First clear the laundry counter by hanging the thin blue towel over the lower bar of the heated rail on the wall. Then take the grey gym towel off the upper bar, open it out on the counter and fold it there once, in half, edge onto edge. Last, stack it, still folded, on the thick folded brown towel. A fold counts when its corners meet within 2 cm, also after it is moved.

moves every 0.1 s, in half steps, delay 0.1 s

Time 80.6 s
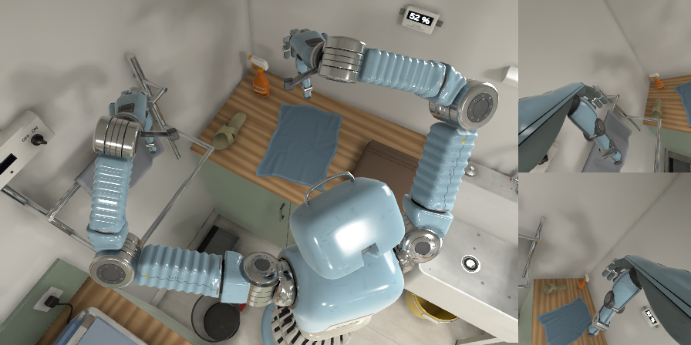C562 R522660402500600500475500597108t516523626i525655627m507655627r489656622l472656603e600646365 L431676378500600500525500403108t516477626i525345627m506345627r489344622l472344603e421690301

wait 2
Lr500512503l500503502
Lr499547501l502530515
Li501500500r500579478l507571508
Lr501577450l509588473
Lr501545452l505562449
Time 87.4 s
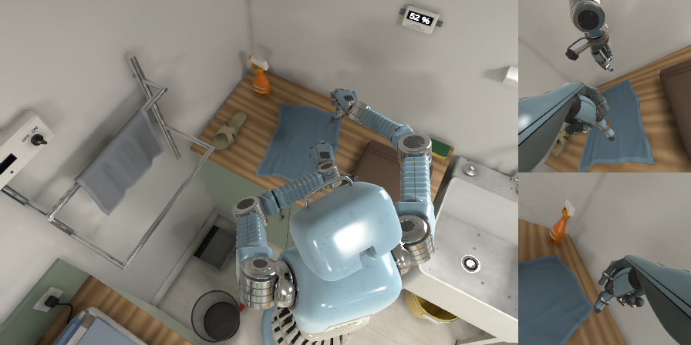C562 R576811491500600503487497599044t516559628i525619627m506620628r491563572l480561563e611737389 L556811426500600499501499400044t516441628i526381627m507381627r491437572l479439563e488767353

R497540499e502558495 L500540500e511562483
R500536500e504554494 L502538499e510558486
R500540500e502556495 L499542498e510558486
R500540500e502554495 L499540498e510558486
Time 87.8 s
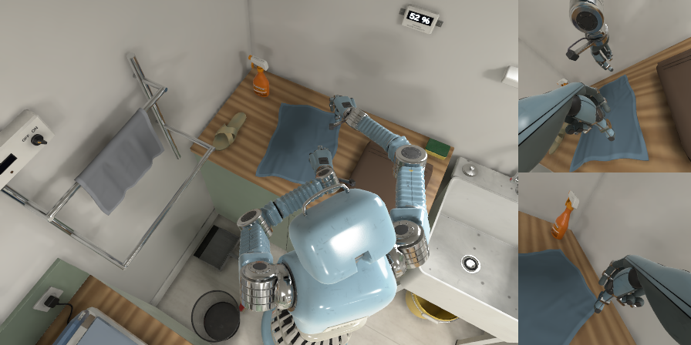C562 R576821491500600503487497599044t516559628i525619627m506620628r491563572l480561563e612751388 L556821427500600499501499400044t516441628i526381627m507381627r491437572l479439563e490781349

R500540500e503554497 L500538500e510556488
R499542498e502556495 L500542500e512558487
R499540498e503556497 L500542500e511558485
R499540498e503554497 L501538497e512556487
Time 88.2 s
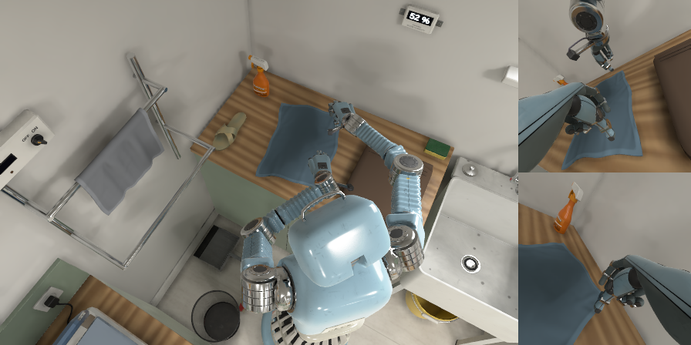C562 R576830491500600503487497599044t516559628i525619627m506620628r491563572l480561563e612763387 L556830427500600500501500400044t516441628i526381627m507381627r491437572l479439563e493794346

R500540500e500558496 L499540498e513558484
R498540501e500560496 L499542498e516560481
R499534498e502558495 L500534500e519558482
R500520500e504550494 L500520500e520550484
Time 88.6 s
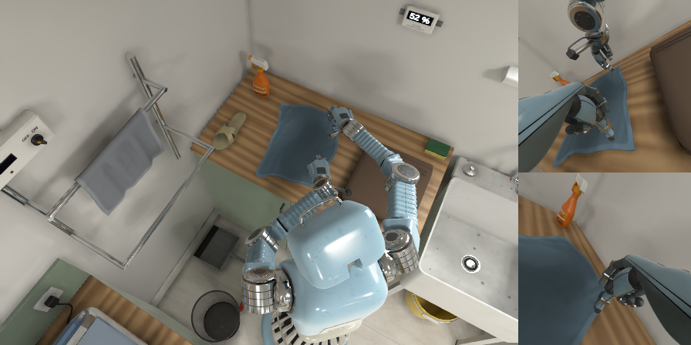C562 R576839491500600503487497599044t516559628i525619627m506620628r491563572l480561563e612775386 L556839426500600500501500400044t516441628i526381627m507381627r491437572l479439563e496807343

Re502532495 Le520530484
hold
L499500498
hold
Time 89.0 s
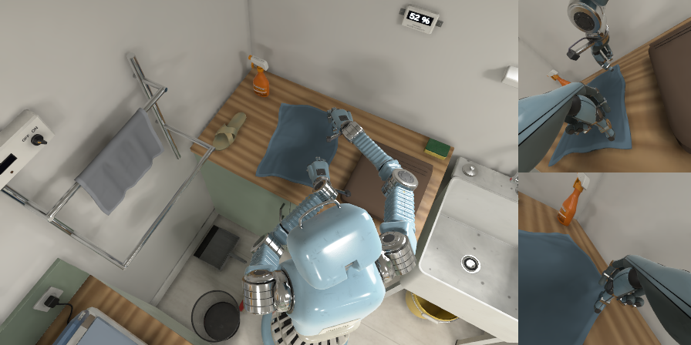C562 R576841491500600503487497599044t516559628i525619627m506620628r491563572l480561563e613782385 L556841427500600500501500400044t516441628i526381627m507381627r491437572l479439563e500814340

hold
R498522507 L499522509e492496507
R497542514 L498542518e485488516
R496546517 L494544519e482486520
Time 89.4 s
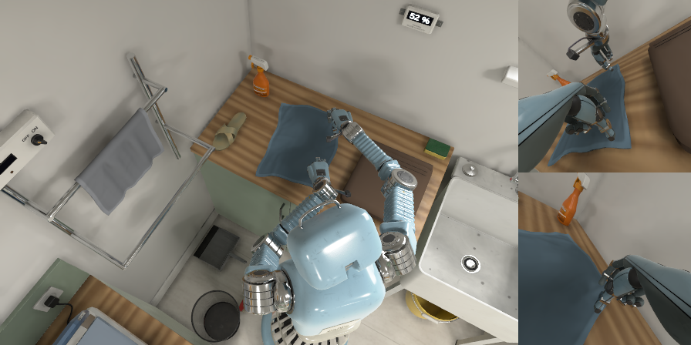C562 R576843492499600503487497599044t516559628i525619627m506620628r491563572l480561563e611783386 L556843427500600500501500400044t516441628i526381627m507381627r491437572l479439563e499813341

R496538512 L495536515e483486517
R500532504 L500532504e492494507
R500522500 L500524500e499500498
R499516498 L500514500e500504496
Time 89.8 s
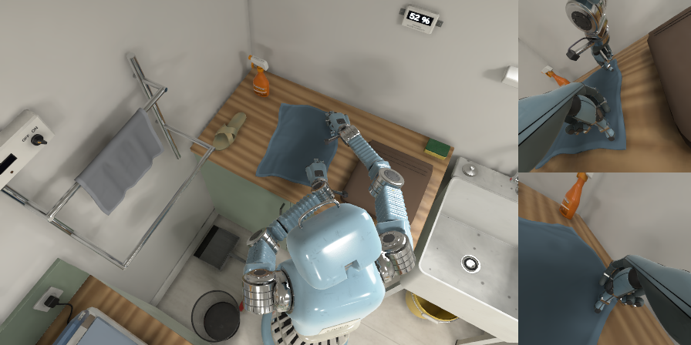C562 R575852495499600503487497599044t516559628i525619627m506620628r491563572l480561563e602784387 L555852430500600500501500400044t516441628i526381627m507381627r491437572l479439563e496811344

L500514500e499504498
Rt501504499i500495500m500495500 Lt500496499i500505500m500505500
hold
R502514499i500495500 Lt501495499
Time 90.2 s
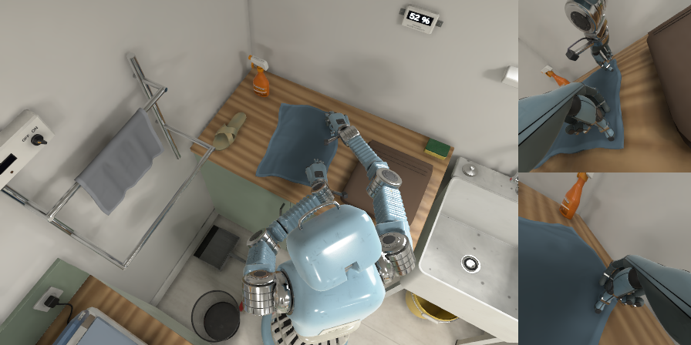C562 R575852494499600503487497599043t515559627i525618627m506619628r491563572l480561563e601784388 L555852430500600500501500400043t516441627i525381627m507382627r491437572l479439563e496811344

Rt500499500i500495500m500495500 L497512499t501495500i500505501m500505501
Ri500495500m500495500 Lt500495500i500505501m500505501
Ri500495500m500495500 Lt500495500m500505500
R504514499i500495500m500495500 Li500505500m500505500
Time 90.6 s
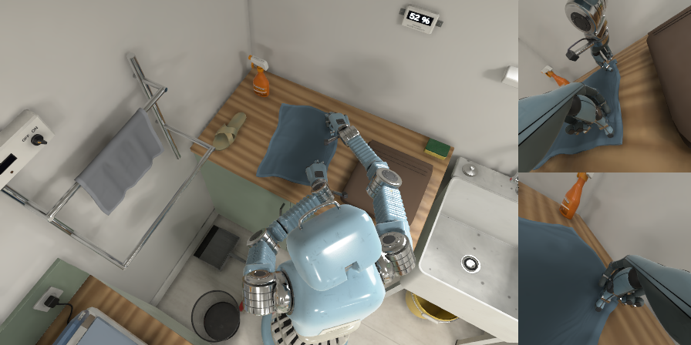C562 R575852495499600504487496599034t516561627i526612627m506612627r491563572l480561563e601784388 L555852431500600501501501400032t516435627i526385627m507387627r491437572l479439563e496811344

Ri500495500m500495500 Lt500494501i500505500m500505500
Ri500495500m500495500 Lt500494499i500505500m500505500
Ri500495500m500495500 Lt500495499i500505500m499505500
Ri500495500m500495500 Lt500499500i500505500m499505500
